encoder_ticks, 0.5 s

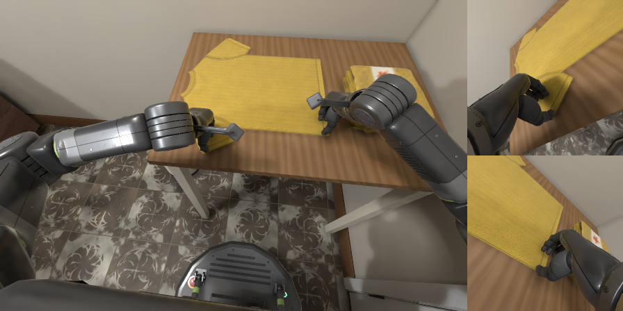R joints 52 41 -44 116 33 -89 49, 522 -192 16, 1 0 -100, 100 0 1, 33, tips 15 23 125, 21 71 125, 4 70 125, -12 71 122, -28 73 109. L joints 63 41 -67 132 32 -98 74, 433 122 16, 0 0 -100, -100 0 0, 33, tips 15 -23 125, 21 -70 126, 4 -71 126, -12 -71 122, -28 -73 109. Torso joints 191. Base. Camera 140 9 476, 48 7 -87, 12 -99 -2
2634,2518,1547,3366,2418,1039,2609,33,15,23,125,21,71,125,4,70,125,-12,71,122,-28,73,109,2763,2515,1291,3544,2408,936,2893,33,15,-23,125,21,-70,126,4,-71,126,-12,-71,122,-28,-73,109,191,0,0,2048

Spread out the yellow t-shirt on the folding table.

2630,2517,1546,3361,2417,1045,2607,27,16,30,123,21,68,125,4,70,125,-12,67,122,-28,68,109,2760,2515,1289,3538,2405,942,2890,26,16,-29,124,21,-66,125,4,-69,125,-12,-65,122,-28,-67,109,190,0,0,2048
